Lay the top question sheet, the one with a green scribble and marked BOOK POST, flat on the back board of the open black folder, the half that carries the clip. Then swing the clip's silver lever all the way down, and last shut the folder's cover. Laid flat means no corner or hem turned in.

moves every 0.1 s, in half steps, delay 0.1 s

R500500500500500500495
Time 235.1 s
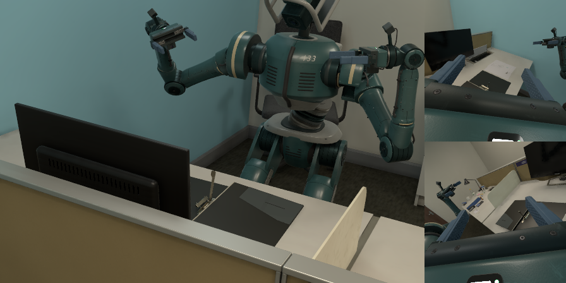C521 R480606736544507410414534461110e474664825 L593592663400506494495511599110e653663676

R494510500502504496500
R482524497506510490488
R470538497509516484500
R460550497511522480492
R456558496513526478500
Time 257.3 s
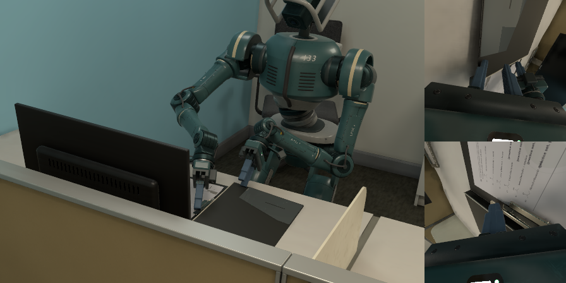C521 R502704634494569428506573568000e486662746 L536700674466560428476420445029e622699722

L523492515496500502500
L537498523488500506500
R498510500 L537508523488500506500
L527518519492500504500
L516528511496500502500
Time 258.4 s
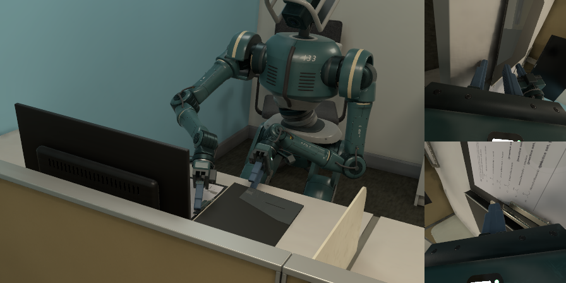C521 R502704634494569427506573568000e486662746 L545704679464553423479415452030e635701726

L493498474
L489496472498502498500
L487490480494508488500
L490484490491514478500
L490478498489520474500
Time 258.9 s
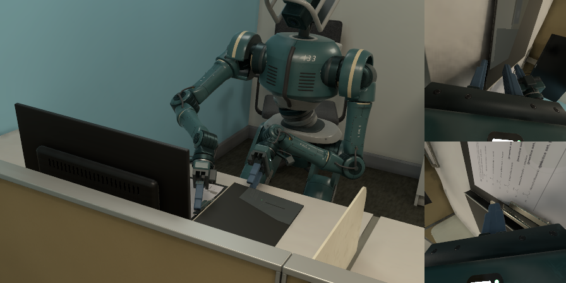C521 R502704634494569427506573568000e486662746 L543703674464553423475415453031e632700722

L490474502487522472500
L488476504487522472500
L486478504485522469497
L486482504485522469500
L486482506487522472496
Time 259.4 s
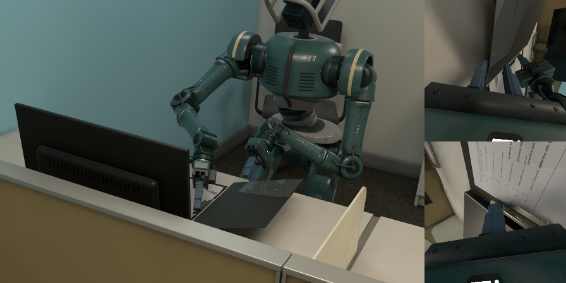C521 R501704634494568427506573568000e486662746 L540697675465554424446422470030e629698715

L486484506487522472500
L488482506487522470500
L490482504487522470500
L490480504487522472497
L490482504485522471500
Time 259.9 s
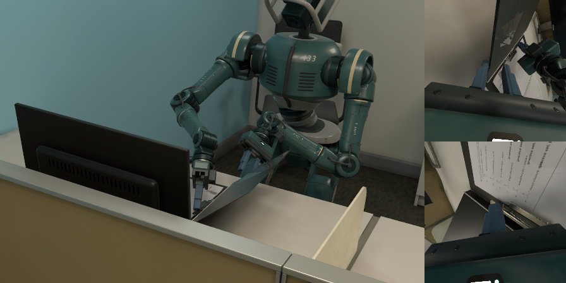C521 R501704634494568427506573568000e486662746 L537692677465555424422438491026e624694707

L488482504485522469500
L488484506487522472500
R500508504 L488486506489520474500
R500494504 L490488506491516476500
R498474504504500500540 L490492504491514480503
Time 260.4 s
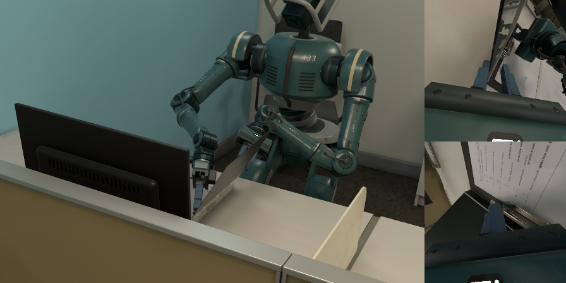C521 R501704634494568427506573568000e486662746 L534688678465555425409461514023e619689701

R492450506502498500540 L490494504493512484500
R486434510500494502540 L492494504492512486494
R481432519498484506540 L490492506492512486500
R481432527496474510540e453464532 L492494504493512484500
R481436531496468514540e451462538 L492494504495512484500
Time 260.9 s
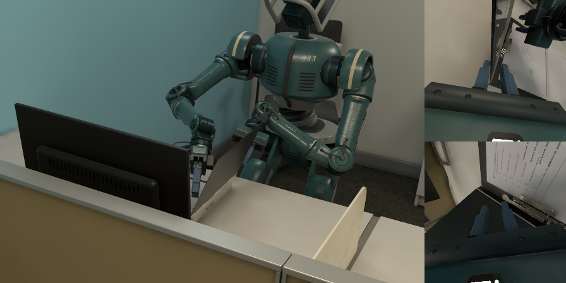C521 R499691637496569427500573569029e481657748 L532686679465555424406477527021e616686697

R481436531496466514540e457464539 L494494504495512484500
R481438531496466514533e461464539 L494496506493512484500
R481436533494466514500 L494494504492512486500
R483438533494466512500 L494494504494510486500
R483436533496466512500 L494496504495510484500
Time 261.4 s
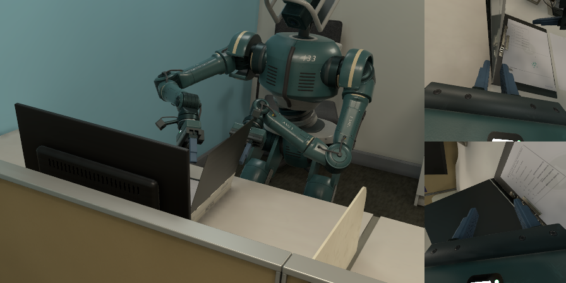C521 R494675645510565425471574561074e469647758 L530684681465556425408493538021e613683694

R481438533496466514500 L492496504493512484500
R481436533494466514500 L494496502493514484500
R483438533496466514500 L494496502495512484500
R485438533496466514500 L492498502495512482500
R493444526496470512500 L492500504495512482500
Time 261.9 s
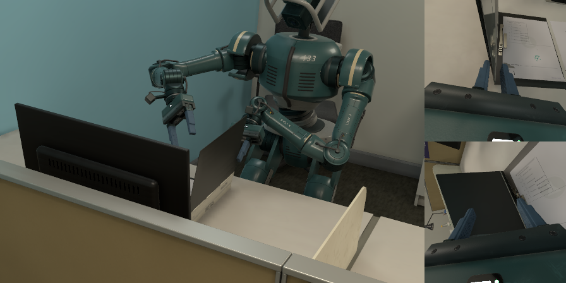C521 R489657655524564427445571544080e463640766 L528683681465557425413509548021e610679692

R507450516496474508500 L492502504495512484500
R536464493496486504500 L492502504495512484500
R561476474496496500500 L490500502495512484500
R569486466498500498500 L492502502496512486500
R557488472498502498500 L494502504496508490540
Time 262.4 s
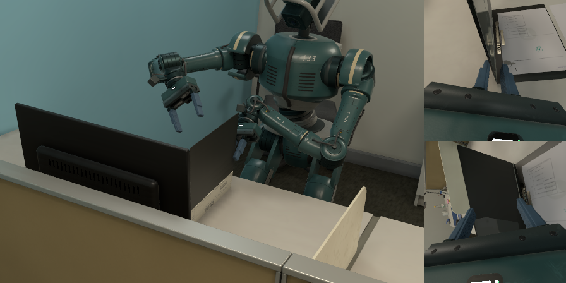C521 R495646656533563430434569530080e463636764 L526683682466558426421526556021e607676690

R535494485498502498500 L500494512498504494540
R510500496 L509484520500502498540
R488506506500500500500 L523474529500502500537
R476512511 L531472533e502514512
R467518515502500502500 L533474529500500502500e512564564
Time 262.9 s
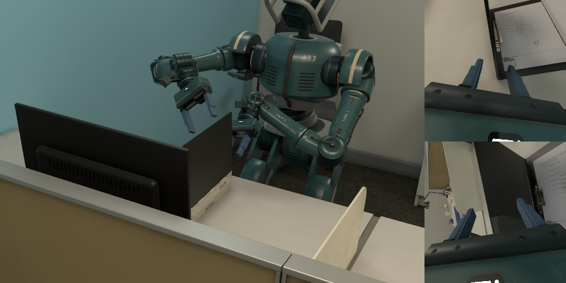C521 R502645653533562429435570530080e465636760 L527680686466559427426530559051e606675689

R465522517502498502500 L537482519e521582591
R465524517502498502500 L544488510e521564577
R461526517 L542488509e518546565
R451540522502500502500 L542486511e516540567
R439554528504498504500 L542484513e516532563
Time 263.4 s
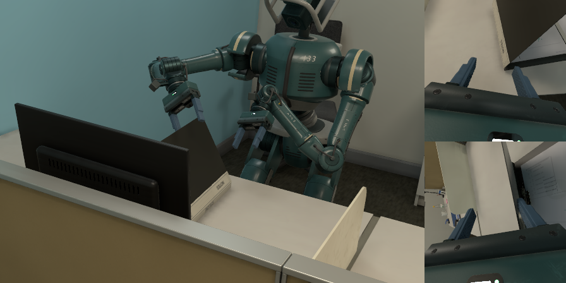C521 R493651657533563430434568531080e463638766 L538675691465559427425530560070e610690707

R439566530 L526490509e509518538
R443572528504498502500 Le502506514
R449578524504498504500
R455582520504498504500
R463586519504500504500
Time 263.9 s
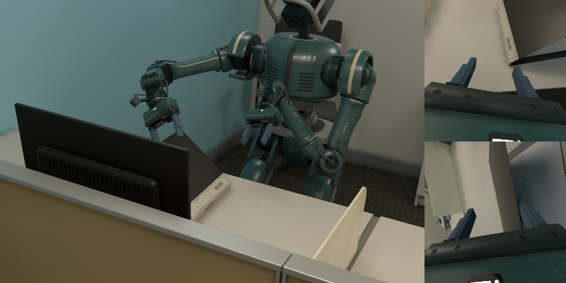C521 R477668664532566432431565531080e461644775 L543673693465559427425530559070e612694715

R469586517504500504500 L500500500
R476580511
R484572507504498502500
R490562506
R494552504502500502500
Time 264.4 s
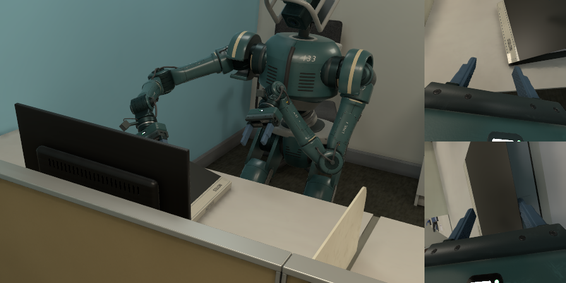C521 R469690667531569435429562533080e463651777 L543673693465559427425530559070e612694715

R496538502
R498526500502500502500
R500512500
hold
hold
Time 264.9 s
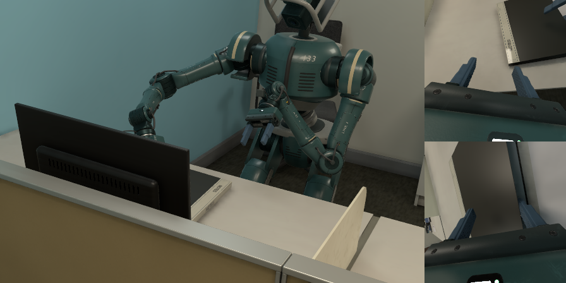C521 R468699668530571436428561533080e464654777 L543673693465559427425530559070e612694715

hold
hold
R500498502
hold
hold
hold
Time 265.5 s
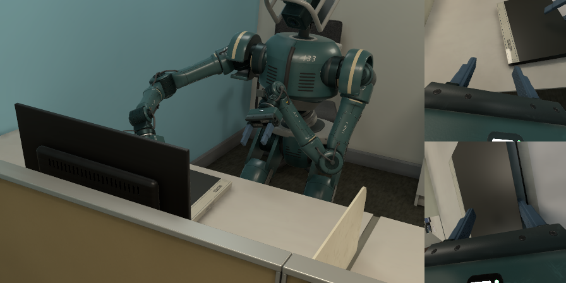C521 R468699668530571436428561533080e464654777 L543673693465559427425530559070e612694715

R498500506
R492500512
R483498515
R479496519
R477482525
R475466527
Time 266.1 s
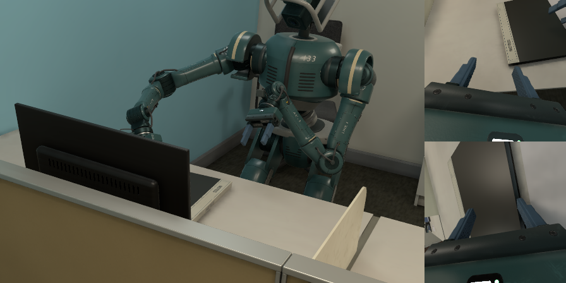C521 R465698671530571436428561534080e463654780 L543673693465559427425530559070e612694715

R471450529
R473442529
R477448525
R483460517
R490480510
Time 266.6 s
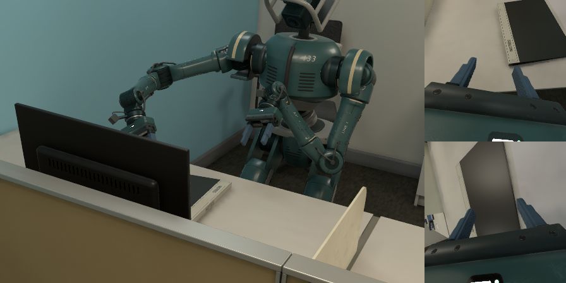C521 R459686679530571436428561533080e460648787 L543673693465558427425530559070e612694715

hold
hold
R500500500
hold
hold
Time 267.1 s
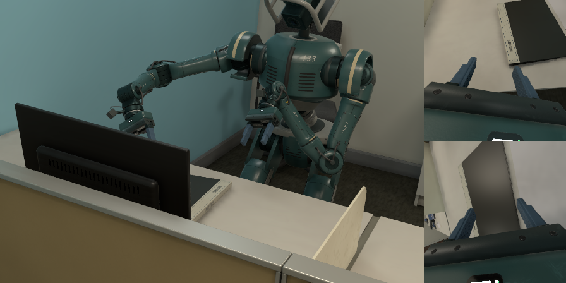C521 R457684680530571436428561533080e460647788 L543673693465559427425530559070e612694715

hold
hold
hold
hold
hold
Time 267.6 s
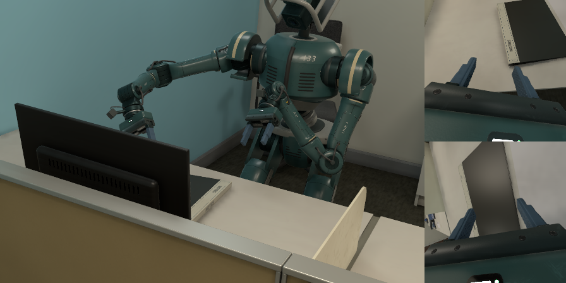C521 R457684680530571436428561533080e460647788 L543673693465559427425530559070e612694715

done
